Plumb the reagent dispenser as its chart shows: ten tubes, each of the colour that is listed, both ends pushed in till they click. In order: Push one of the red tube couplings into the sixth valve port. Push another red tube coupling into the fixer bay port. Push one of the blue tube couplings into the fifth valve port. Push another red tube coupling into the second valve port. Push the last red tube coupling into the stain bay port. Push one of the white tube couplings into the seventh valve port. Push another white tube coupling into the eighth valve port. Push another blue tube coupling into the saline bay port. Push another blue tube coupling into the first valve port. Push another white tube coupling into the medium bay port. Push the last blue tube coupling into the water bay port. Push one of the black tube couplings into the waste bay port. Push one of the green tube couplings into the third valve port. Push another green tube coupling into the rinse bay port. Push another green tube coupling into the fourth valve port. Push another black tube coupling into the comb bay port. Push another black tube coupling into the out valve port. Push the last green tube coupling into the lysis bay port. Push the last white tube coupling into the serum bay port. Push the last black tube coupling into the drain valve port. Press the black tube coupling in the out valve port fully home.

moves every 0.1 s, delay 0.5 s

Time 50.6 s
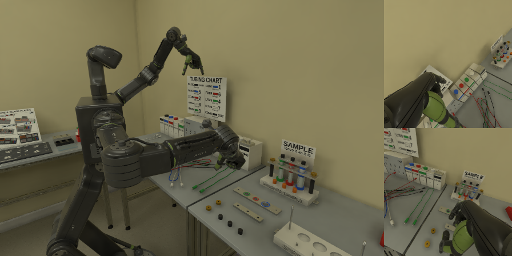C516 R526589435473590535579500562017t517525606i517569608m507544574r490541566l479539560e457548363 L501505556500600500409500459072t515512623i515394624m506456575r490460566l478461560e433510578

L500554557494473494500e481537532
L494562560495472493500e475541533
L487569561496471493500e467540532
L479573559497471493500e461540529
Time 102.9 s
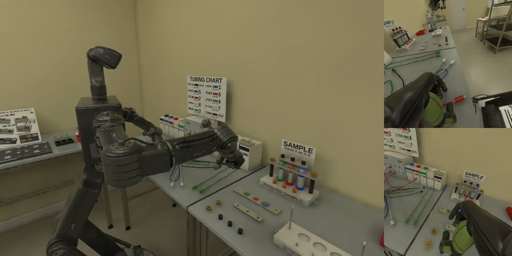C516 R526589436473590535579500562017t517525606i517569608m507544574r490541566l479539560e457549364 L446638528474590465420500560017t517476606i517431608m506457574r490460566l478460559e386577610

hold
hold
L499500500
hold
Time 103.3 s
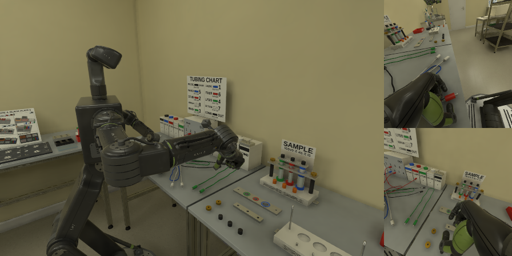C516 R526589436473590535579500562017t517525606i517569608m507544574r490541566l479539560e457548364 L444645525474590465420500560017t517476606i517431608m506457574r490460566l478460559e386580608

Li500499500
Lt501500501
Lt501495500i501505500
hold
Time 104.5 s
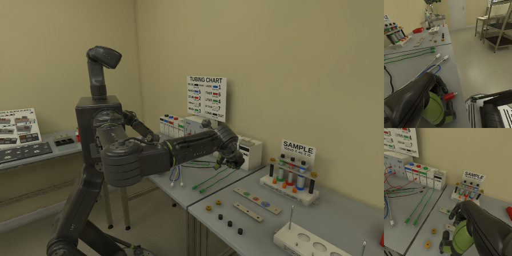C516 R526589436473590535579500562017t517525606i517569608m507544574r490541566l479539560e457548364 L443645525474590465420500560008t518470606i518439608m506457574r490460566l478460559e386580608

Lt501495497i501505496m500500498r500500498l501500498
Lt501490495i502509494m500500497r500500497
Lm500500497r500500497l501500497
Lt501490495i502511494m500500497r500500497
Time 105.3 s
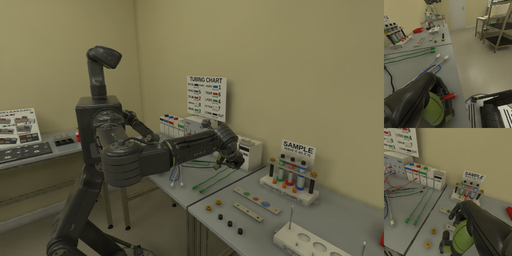C516 R526589436473590535579500562017t517525606i517569608m507544574r490541566l479539560e457548364 L443645525474590465420500560001t517466606i519443607m507457571r490460563l479460557e385580608

L496463522500497500500m500500497l500499498
L495464532501491501500
L495472538501483502500m500499498r500499498l500499498
L495481540501478503500
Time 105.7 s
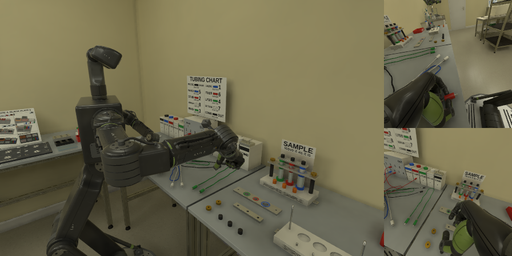C516 R526589436473590535579500562017t517525606i517569608m507544574r490541566l479539560e457548364 L443642525474590465420500560001t517466606i519443608m507457568r490460560l479460554e385579609

L494486540501476504500
L494489540501476504500m500499499r499499499
L495491540501476503500
L495494540501476503500
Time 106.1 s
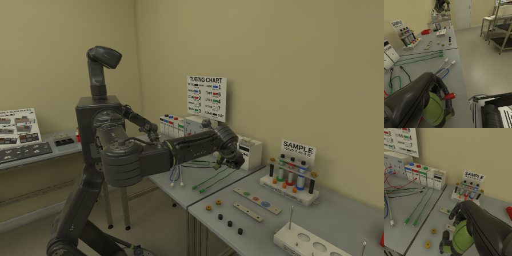C516 R526589436473590535579500562017t517525606i517569608m507544574r490541566l479539560e457548364 L442628538478590463412498548001t517466606i518443608m507456564r490459557l478459552e373567613

L495495539500476504500
L494496539499476504500
L494497539500476504500
L495497539500476504500
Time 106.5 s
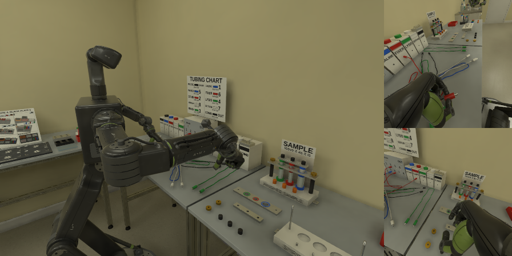C516 R526589436473590535579500562017t517525606i517569608m507544574r490541566l479539560e457548364 L440623555488590458401493513002t517466606i518443608m507455563r490458556l478458551e357556612

L496498539499476503500
L496499539498476503500e488494494
L495500539498475503500
L494500539498475503500
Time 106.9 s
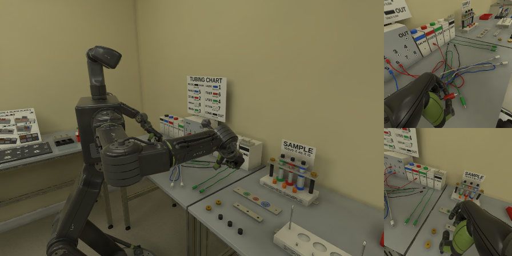C516 R526589436473590535579500562017t517525606i517569608m507544574r490541566l479539560e457548364 L439621572499589455404487477002t517466606i518443608m507455563r490458556l478458551e348547609

L494500540498476503500
L495501541498476503500
L496501541498476503500
L497501540498476502500
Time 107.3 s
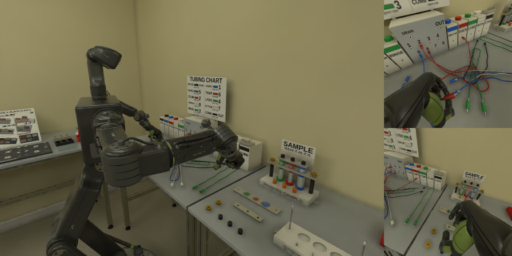C516 R526589436473590535579500562017t517525606i517569608m507544574r490541566l479539560e457549364 L438621589511588454419481444002t517466606i518443608m507455563r490458556l478458551e342544606

L497502539497476501500
L496502539497475501500
L497502538497475502500
L498502537497476501500
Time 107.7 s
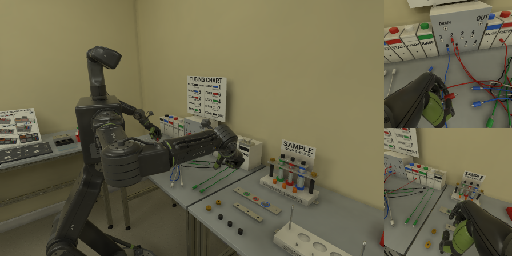C516 R526589436473590535579500562017t517525606i517569608m507544574r490541566l479539560e457549364 L436621607524587457445476420002t517466606i518443608m507455563r490458556l478458551e341542605

L498502537497476500500
L498502538497476500500
L498502539496476500500
L499503540496476500500
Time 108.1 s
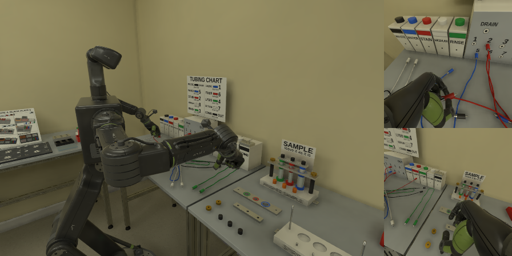C516 R526589436473590535579500562017t517525606i517569608m507544574r490541566l479539560e457549364 L435623624537586464478471407002t517466606i518443608m507455563r490458556l478458551e343544606

L501504540497476499500
L502505540497476499500
L502506540498476499500
L503507539498479499500
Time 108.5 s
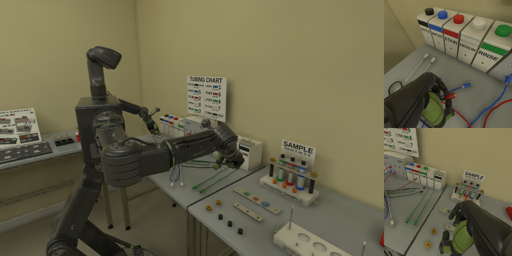C516 R526589436473590535579500562017t517525606i517569608m507544574r490541566l479539560e457549364 L435624642548584475512465407002t518466606i518443608m507455563r490458556l478458551e347547608

L505508540498483499500e528513506
L507508534499489499500
L509508522
L507506511
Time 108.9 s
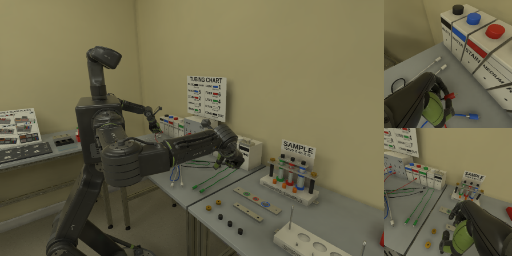C516 R526589436473590535579500562017t517525606i517569608m507544574r490541566l479539560e457549364 L436626660556582489544460419002t518466606i518443608m507455563r490458556l478458551e355553611

L503501504
hold
hold
hold
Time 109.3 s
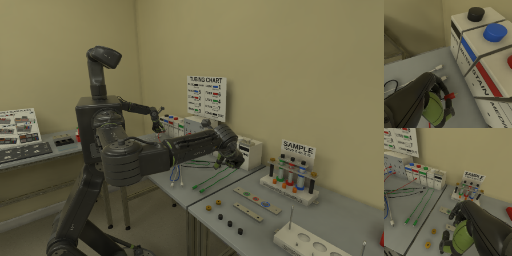C516 R526589436473590535579500562017t517525606i517569608m507544574r490541566l479539560e457549364 L440631674558582497556457429002t518466606i518443608m507455563r490458556l478458551e367559614

hold
hold
L500499498
hold
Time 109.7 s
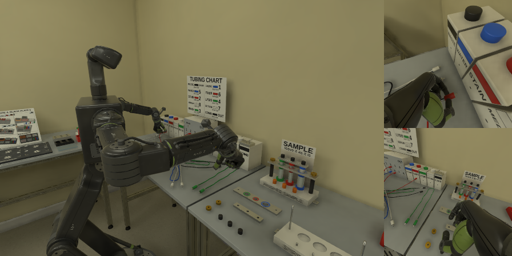C516 R526589436473590535579500562017t517525606i517569608m507544574r490541566l479539560e457549364 L440631676558582497556458429002t518466606i518443608m507455563r490458556l478458551e369559614

hold
hold
hold
hold
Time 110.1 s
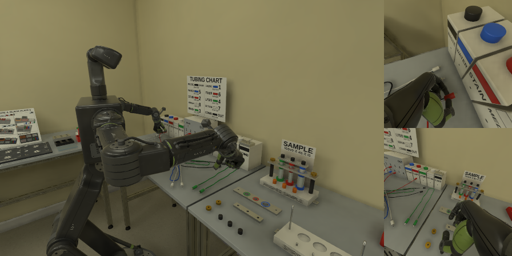C516 R526589436473590535579500562017t517525606i517569608m507544574r490541566l479539560e457549364 L441631675558582497556458429002t518466606i518443608m507455563r490458556l478458551e369559614

hold
hold
hold
L504500504499500501500
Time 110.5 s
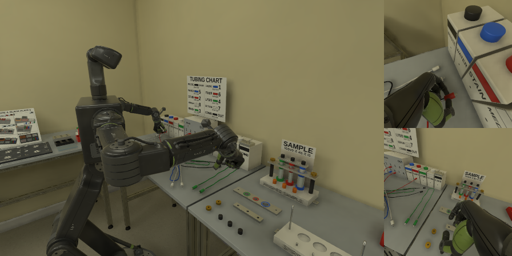C516 R526589436473590535579500562017t517525606i517569608m507544574r490541566l479539560e457549364 L441631675558582497556458429002t518466606i518443608m507455563r490458556l478458551e368559614

L509502508498500503500
L512503510498500503500
L511502510498500503500
L509500508
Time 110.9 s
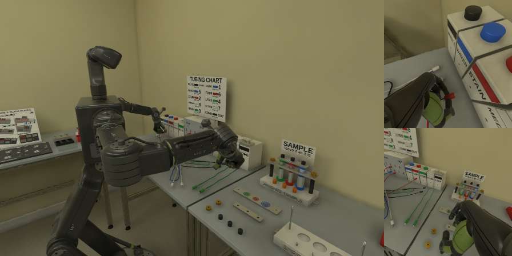C516 R526589436473590535579500562017t517525606i517569608m507544574r490541566l479539560e457549364 L441631676558582497556458429002t518466606i518443608m507455563r490458556l478458551e368559614

L507498506
L505498504
L505498503
L503499503
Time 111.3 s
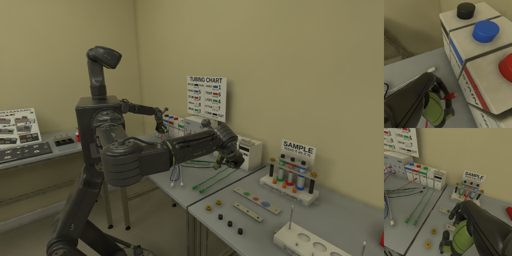C516 R526589436473590535579500562017t517525606i517569608m507544574r490541566l479539560e457549364 L445633680554584494558458430002t518466606i518443608m507455563r490458556l478458551e378563614

L503499503
L503498502
L503498502
hold
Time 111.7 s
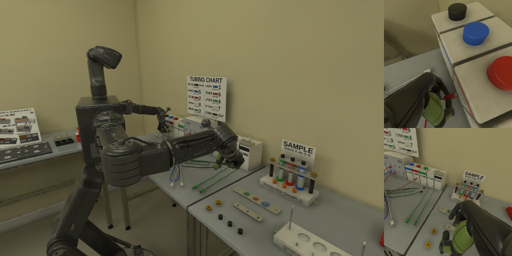C516 R526589436473590535579500562017t517525606i517569608m507544574r490541566l479539560e457549363 L448633682554584494558458430002t518466606i518443608m507455563r490458556l478458551e384564613

L502498501
hold
hold
hold
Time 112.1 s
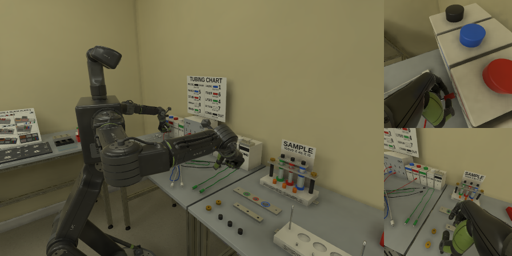C516 R526589436473590535579500562017t517525606i517569608m507544574r490541566l479539560e457549364 L449633683554584494558458430002t517466606i518443608m507455563r490458556l478458551e386565613

hold
hold
hold
hold
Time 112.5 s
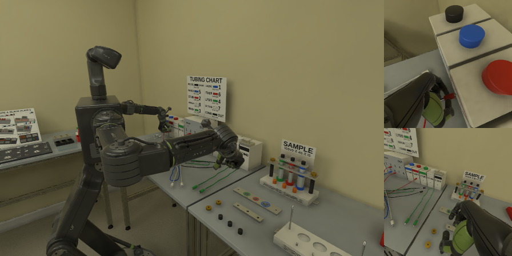C516 R526589436473590535579500562017t517525606i517569608m507544574r490541566l479539560e457549364 L449632683554584494558458430002t517466606i518443608m507455563r490458556l478458551e386565613

hold
L503498501r500499500
L504497501i504517489
L505497502
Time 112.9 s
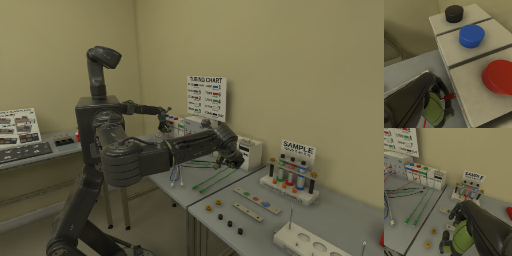C516 R526589436473590535579500562017t517525606i517569608m507544574r490541566l479539560e457549364 L449632683554584494558458430002t517466606i518443608m507455563r490458556l478458551e386565613

L507497503t503484491
L507498503
L506499503
hold
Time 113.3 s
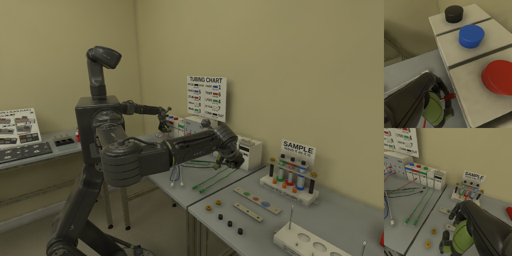C516 R526589436473590535579500562017t517525606i517569608m507544574r490541566l479539560e457549364 L449632683553584494558458430002t516466606i518443608m507455563r490457556l478458551e387565613

L504499501
hold
hold
hold
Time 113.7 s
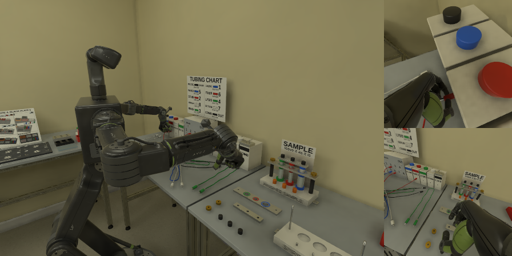C516 R526589436473590535579500562017t517525606i517569608m507544574r490541566l479539560e457549364 L450632684553584494558458431002t516466606i518443608m507455563r490457556l478458551e389565613

hold
hold
hold
hold
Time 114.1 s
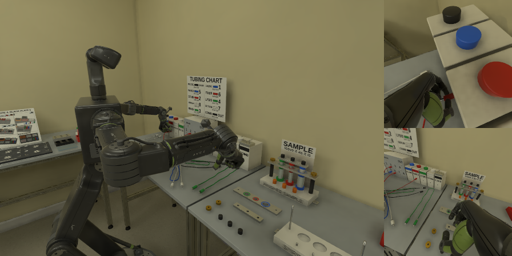C516 R526589436473590535579500562017t517525606i517569608m507544574r490541566l479539560e457549364 L450632684554584494558458430002t516466606i518443608m507455563r490457556l478458551e389565613

hold
hold
hold
hold
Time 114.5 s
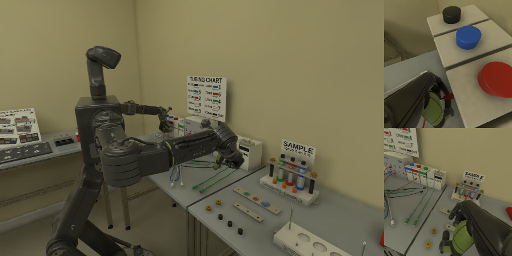C516 R526589436473590535579500562017t517525606i517569608m507544574r490541566l479539560e457549364 L450632684554584494558458430002t516466606i518443608m507455563r490457556l478458551e389565613

hold
hold
L502499501
L501499500
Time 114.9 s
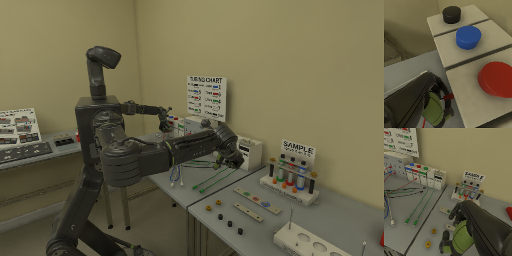C516 R526589436473590535579500562017t517525606i517569608m507544574r490541566l479539560e457549364 L450632684554584495558458430002t516466606i518443608m507455563r490457556l478458551e389565613

L499499499500500500500
L498499498
hold
hold
